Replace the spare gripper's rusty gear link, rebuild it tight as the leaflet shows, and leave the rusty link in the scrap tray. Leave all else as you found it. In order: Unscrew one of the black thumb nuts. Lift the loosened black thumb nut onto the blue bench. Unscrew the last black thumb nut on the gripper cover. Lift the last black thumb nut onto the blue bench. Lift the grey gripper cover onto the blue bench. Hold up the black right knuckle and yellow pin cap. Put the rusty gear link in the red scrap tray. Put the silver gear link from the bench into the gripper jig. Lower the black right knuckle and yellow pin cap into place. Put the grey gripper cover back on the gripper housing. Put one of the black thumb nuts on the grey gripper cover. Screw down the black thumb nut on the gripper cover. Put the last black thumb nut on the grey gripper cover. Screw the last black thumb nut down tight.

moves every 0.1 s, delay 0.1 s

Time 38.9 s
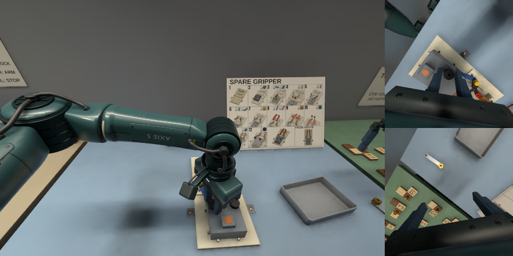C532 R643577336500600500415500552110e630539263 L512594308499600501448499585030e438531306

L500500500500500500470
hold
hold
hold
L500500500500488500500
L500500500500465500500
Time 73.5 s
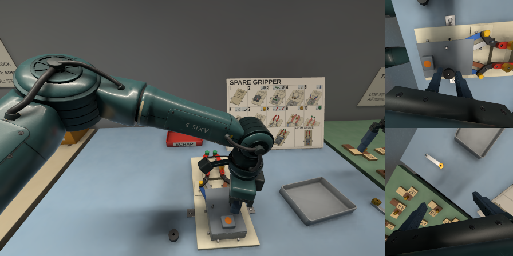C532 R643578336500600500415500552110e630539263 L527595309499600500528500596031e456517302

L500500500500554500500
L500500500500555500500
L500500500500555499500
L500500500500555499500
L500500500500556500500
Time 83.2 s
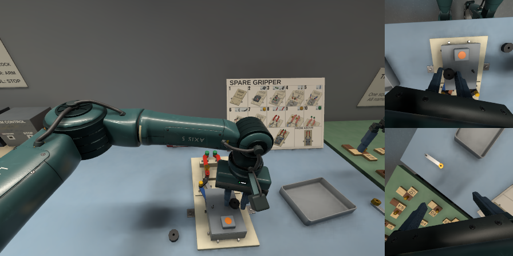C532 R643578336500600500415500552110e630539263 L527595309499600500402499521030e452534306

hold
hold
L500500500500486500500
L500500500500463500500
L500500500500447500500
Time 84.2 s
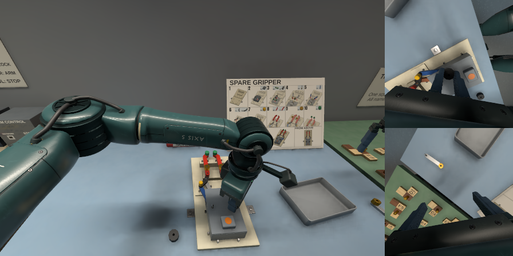C532 R643578336500600500415500552110e630539263 L527595309500600500439500421023e452532306

L499500500500441501500
L499500500499440501500
L499500500499440501500
L499500500499441501500
L499500500499441501500
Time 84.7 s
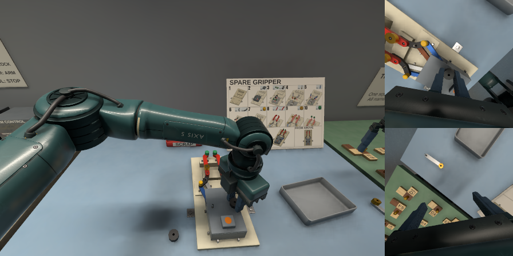C532 R643578336500600500415500552110e630539263 L527595309500600501544500410023e452529305

L500500499499442501500e503491498
L500500499499441501500
L500500500499442500500
L500500500499441500500
L500500500500442500500
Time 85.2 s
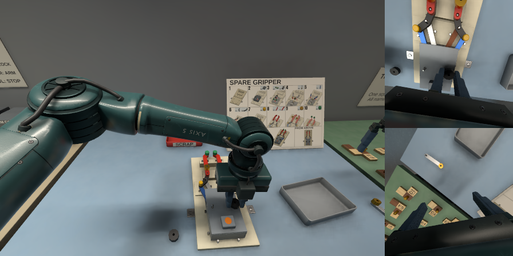C532 R643578336500600500415500552110e630539263 L527595309500600500599500510023e454524304

L500498500500454501500
L500496500500478500500
L500496500
hold
hold
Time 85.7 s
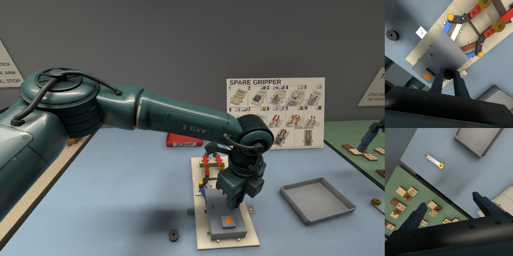C532 R643578336500600500415500552110e630539263 L527594309500600500581500559023e454521303

hold
L500496500
L499491500
L496485500500503500500
L490483500500508500500
L478489501500517500500
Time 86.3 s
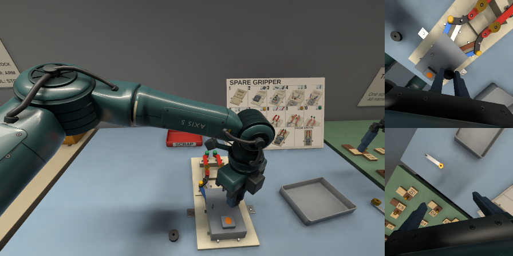C532 R643578336500600500415500552110e630539263 L526591309500600500581500558023e453519303

L466496502500526500500
L453499502500533500500
L445500502500536500500
L444503502500536500500
L450508501500534500500
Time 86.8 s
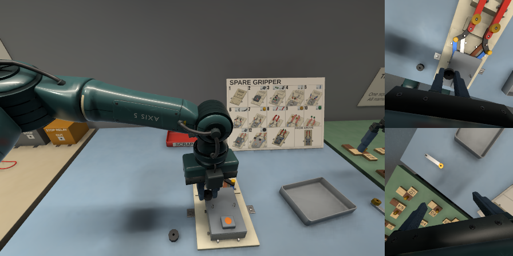C532 R643578336500600500415500552110e630539263 L505587310500600501599499511023e431519303

L461518501500528501500
L474527501500521501500
L486531501499512500500e490513499
L495529500500504500500e500513502
L500524500e502511503
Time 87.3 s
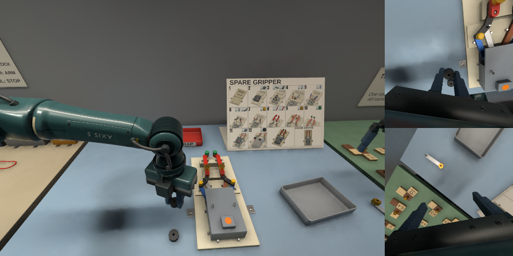C532 R643578336500600500415500552110e630539263 L487597310500600500594500465023e414526300

L501519500
L500513501
L500508500
hold
hold
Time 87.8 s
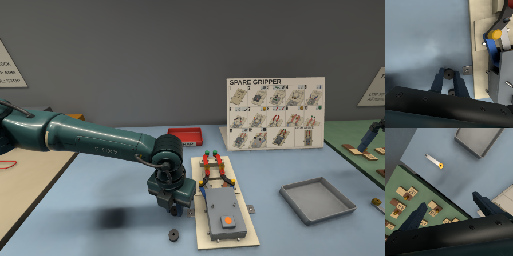C532 R643578336500600500415500552110e630539263 L487607310500600500594500465023e415530301

L500501500500500500512
hold
hold
hold
L500499500
L500496500
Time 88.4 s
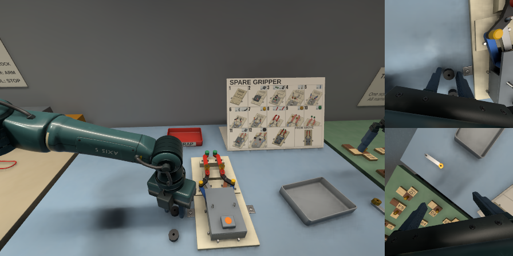C532 R643578336500600500415500552110e630539263 L487607310500600500594500465035e415530301

L500490500
L500481500
L501474500500501500500
L504469499500506500500
L510469496499512500500
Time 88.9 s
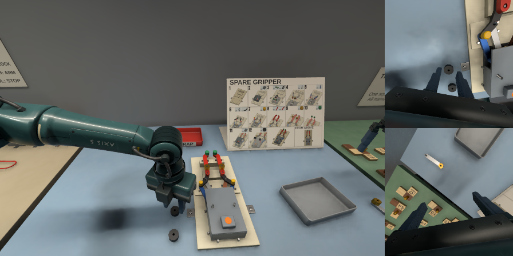C532 R643578336500600500415500552110e630539263 L487601310500600500594500465035e415526300

L521479492500524500500
L532490488500534500500
L543496483500540500500
L549499481500541500500
L547500481500541500500e549501506
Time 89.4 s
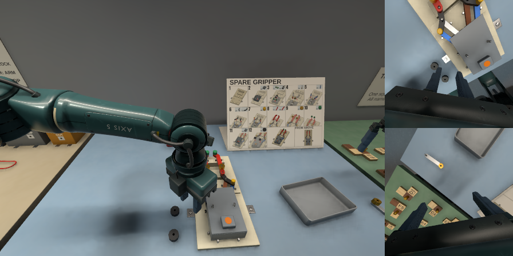C532 R643578336500600500415500552110e630539263 L498590306500600500571500430035e427523303

L540500484500539500500
L528500490501530499500
L517500494500520499500
L507500497500510500500
hold
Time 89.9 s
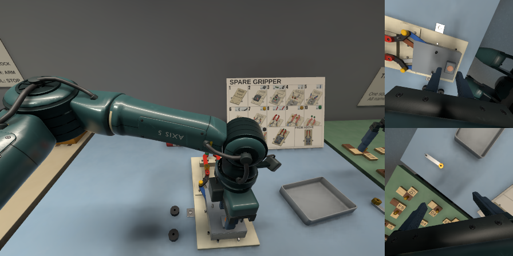C532 R643578336500600500415500552110e630539263 L519589298499600500509500400035e446524305

hold
hold
hold
L501501501500499499500
L501503501
L501506501500499499500
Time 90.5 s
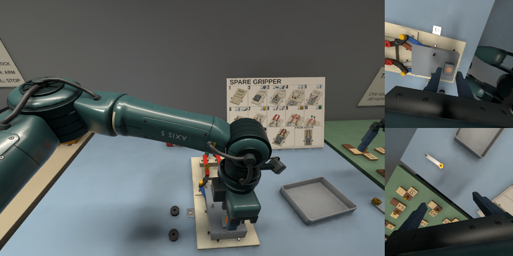C532 R643578336500600500415500552110e630539263 L520589298499600500506500400035e446525305

L500509500
L500510500
L500510500
L500508500
L500505500
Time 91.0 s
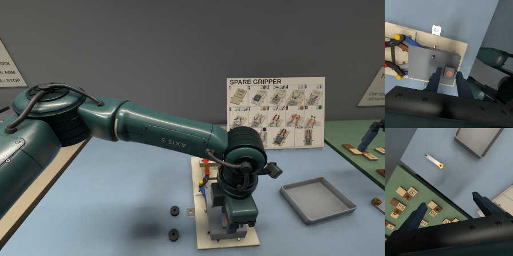C532 R643578336500600500415500552110e630539263 L520594298501600500508500400035e446527305

hold
hold
L500500500
hold
L500500500500500500465
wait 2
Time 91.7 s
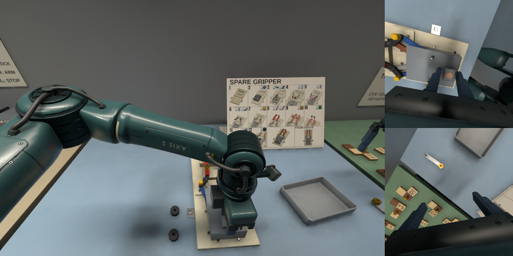C532 R643578336500600500415500552110e630539263 L520595298501600500508500400033e446528306

hold
hold
L500498500
L500495500
L500491500
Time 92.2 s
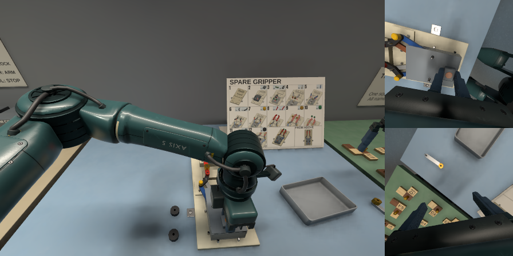C532 R643578336500600500415500552110e630539263 L520595298501600500508500400025e446528306

L500488500
L500487500
L500489500
L500494500
hold
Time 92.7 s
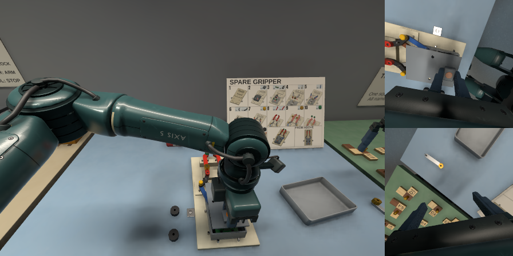C532 R643578336500600500415500552110e630539263 L520589298501600500508500400025e446525305

hold
L494500500
L486500500
L474500500
L462500499
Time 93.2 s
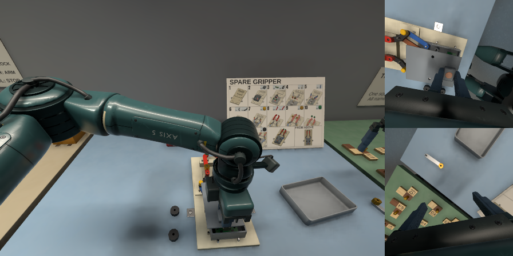C532 R643578336500600500415500552110e630539263 L516589298501600500508500400025e443524305

L451500499
L445500499
L443500498
L443500498500501501500
L445500499e447500475
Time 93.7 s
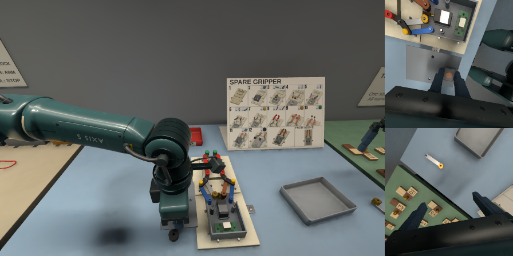C532 R643578336500600500415500552110e630539263 L488589297501600501507501400025e416525300

L450503499e452502473
L462511499e464508478
L473520499e477513485
L486525500e489514494
L495526500e496514500
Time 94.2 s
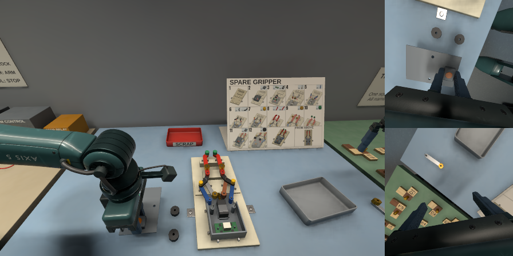C532 R643578336500600500415500552110e630539263 L468594296500600501507501400025e394528288

L499523500e499512502
L500518500e500509502
L501512500e501507502
L501507500e502503502
hold
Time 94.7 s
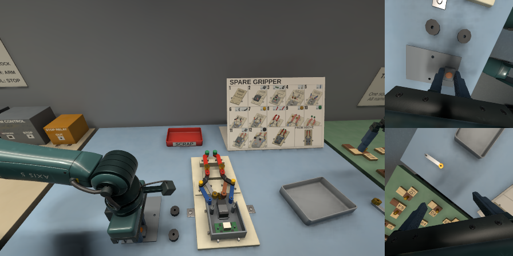C532 R643578336500600500415500552110e630539263 L466605296500600500507500400025e393534289

hold
hold
hold
L499500500500500500510
L499500500500500500508
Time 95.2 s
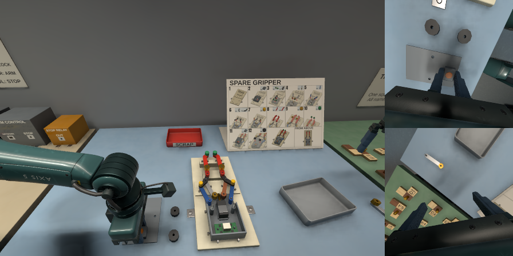C532 R643579336500600500415500552110e630539263 L467606296500600501507501400026e393535289

L500500500
hold
hold
L500495500
L500489500
L500480500
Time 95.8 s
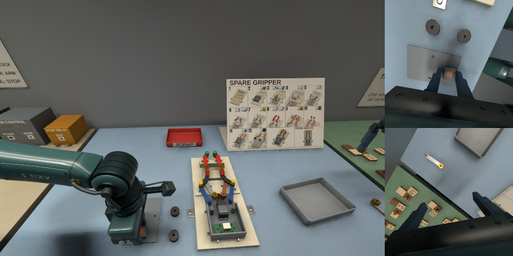C532 R643579336500600500415500552110e630539263 L466606296500600500507500400033e393535289

L501471501
L507467503500502500500
L515469508500504500500
L527478515500508500500
L537489520499511500500e537491522
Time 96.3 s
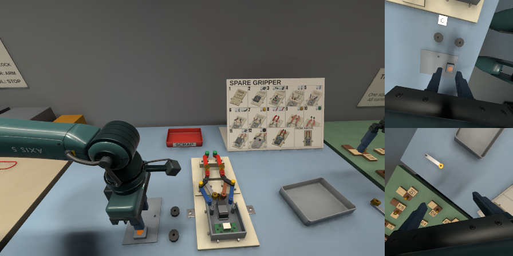C532 R643578336500600500415500552110e630539263 L470591298500600501504501400033e395527289

L546497524500514500500
L551499527500517500500
L553500528500519500500
L554501529501520500500
L553501529501520500500
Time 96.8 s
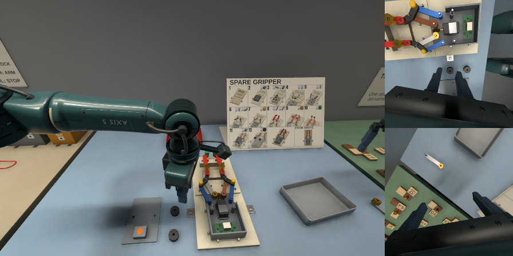C532 R643578336500600500415500552110e630539263 L494587311499600499475499403033e421526302

L552500529501519499500
L551500528502517499500
L548502526502515499500
L539505521501511500500
L526509515501507500500
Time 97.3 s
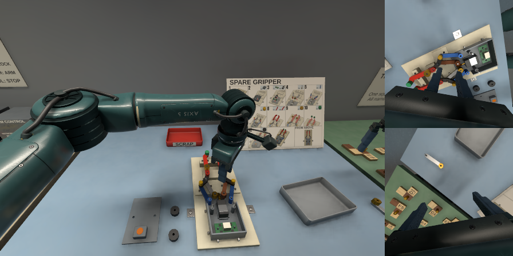C532 R643578336500600500415500552110e630539263 L524588327499600500443499418033e451529305

L514510509501504499500
L506509505501502499500
L501505502
hold
hold
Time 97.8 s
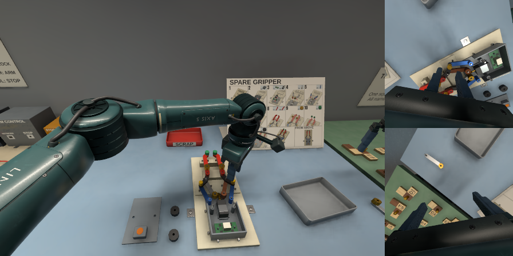C532 R643578336500600500415500552110e630539263 L530591331499600501439500421033e460533304

hold
L500503499500500500489
L499506499
L499511499
L500515500
L501517500
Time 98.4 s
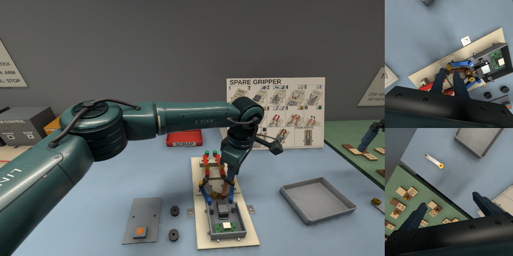C532 R643578336500600500415500552110e630539263 L530594330499600501439500421022e460534305

L500516500
L500512500
L500507500500499500500
hold
L500501500
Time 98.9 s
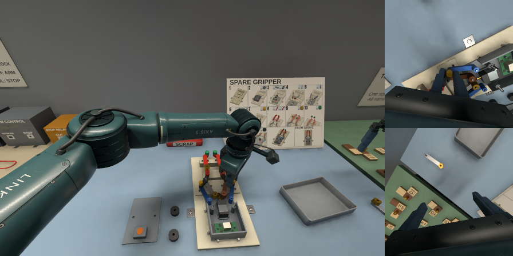C532 R643578336500600500415500552110e630539263 L530601330499600501439500421022e460538305

hold
hold
L500500500500500500478
hold
hold
hold
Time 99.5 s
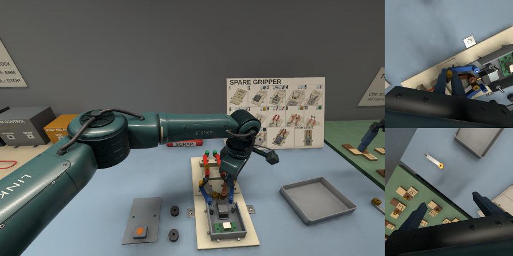C532 R643578336500600500415500552110e630539263 L530601331499600501439500420013e460538305

L500499500
L500498500
L500494500
L500490500
L500486500
L500484500
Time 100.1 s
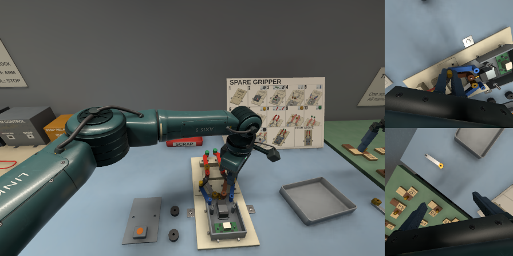C532 R643578336500600500415500552110e630539263 L530599330499600500439500420012e460537305

L500484500
L500486500
L500490500
hold
hold
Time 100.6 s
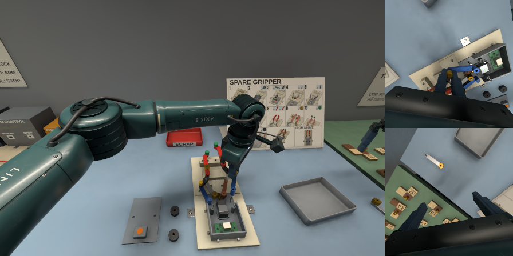C532 R643578336500600500415500552110e630539263 L530592330500600501439500420012e460533304

L500500500
hold
R496500500500499500460 L500499500
R490500499501499500460 L500497500
R479500498502499499460 L495494499
R466500498502499498460 L488490498
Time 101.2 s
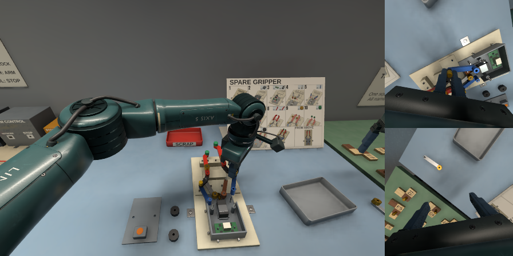C532 R639578335500600501414500551091e630539262 L530591330499600501439500421012e460533304

R454500498503498498460 L476486496
R445499497504497498460 L462482494
R441499496505497498460 L451484492e449486501
R439500497506497497461 L445490490e445490498
R439500497508496497500 L442497489e443495494
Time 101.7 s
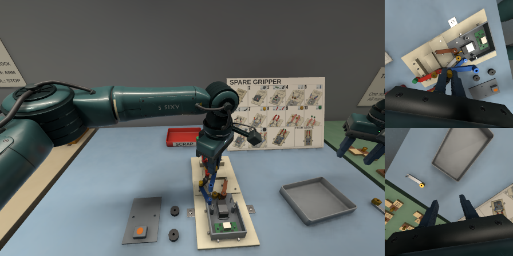C532 R612578334505599509412501547046e631539258 L511583327500600501439501420012e442527306

R439500496508495497500 L441499490e442498489
R440500496509495496500 L441500490499500500500e443499484
R440500497509495496500 L441500490
R439500497509494497500e487498529 L443500490
R440500497509495497500e482496535 L450500491
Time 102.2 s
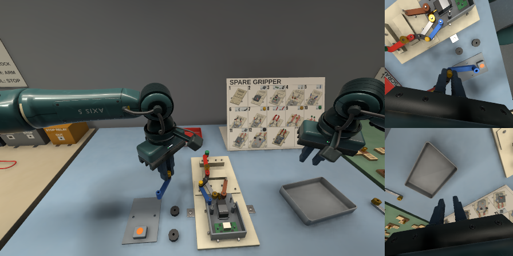C532 R579578331512596526408501539021e629540266 L479583321500600501439501420012e410526298

R441501497509495497500 L462500493
R441501497508495497500 L474500496
R441506497507496498500 L486500498
R441515497506497499500 L495500500
R444522497505497499500
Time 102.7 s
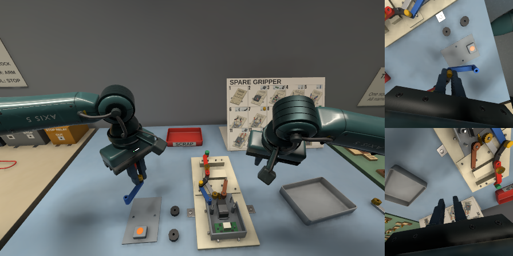C532 R549579330514590541405500532021e614539289 L464583318500600501439501421012e395527289

R450525497504498499500
R461522497503498499500
R474515498
R487507499
R495503500
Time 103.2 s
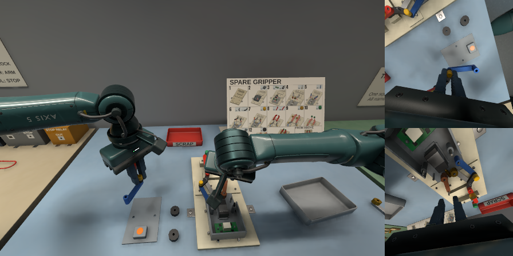C532 R524590328515587547404501528021e593545305 L464583318500600500439500421012e395527289

R499501500
hold
hold
R500499500501500500500
R500500500
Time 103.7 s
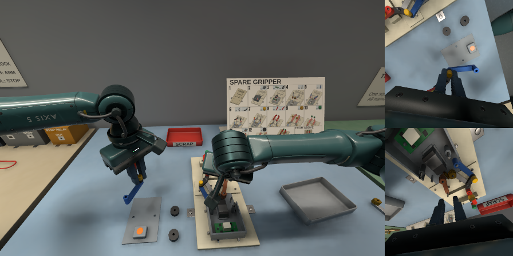C532 R524591328514587548404500528021e591546306 L464583318500600500439500421012e395527289

R502502499e502494499
R503505499500501499500e503493500
R503508499e501496500
R501512499e501500500
R500515500e501503500
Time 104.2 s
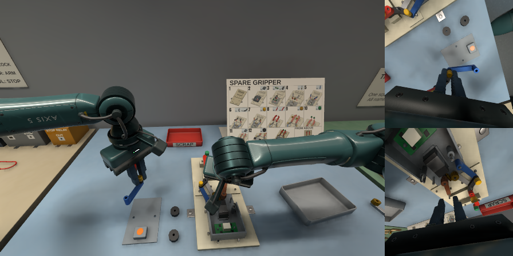C532 R525594328516586548404501529021e592545305 L464584318500600500439500421012e395528289

R500517500e499507500
R500515500e499506500
R500513499
R500510500
R500506500
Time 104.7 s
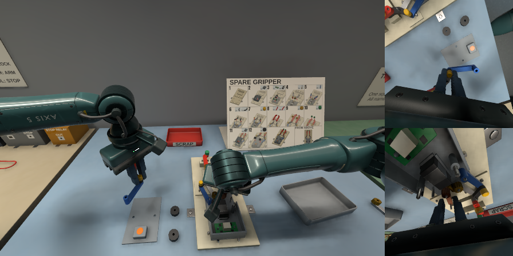C532 R525601328516586548404501529021e591547306 L464583318500600500439500421012e395527289

R500503500
hold
hold
hold
R500500500500500500479
hold
